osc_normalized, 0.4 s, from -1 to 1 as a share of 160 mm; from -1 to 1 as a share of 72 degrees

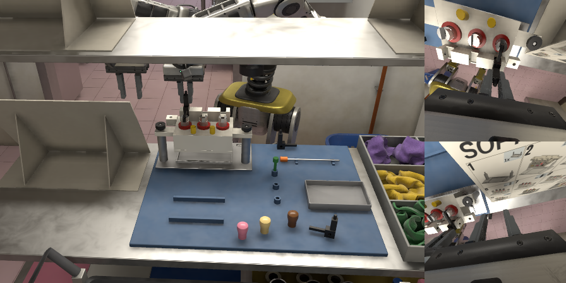R 493 -205 1111, 0 0 -100, 34 -94 0, 36. L 401 -78 1077, -13 -5 -99, 33 -94 0, 13. Base. Camera 1380 448 1637, -77 -35 -54, -40 91 -2

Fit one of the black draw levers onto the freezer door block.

[0.000, 0.000, 0.000, 0.000, 0.000, 0.000, 0.35, 0.000, 0.000, -0.012, 0.000, 0.000, 0.000, 1.00, 0.000, 0.000, 0.000]
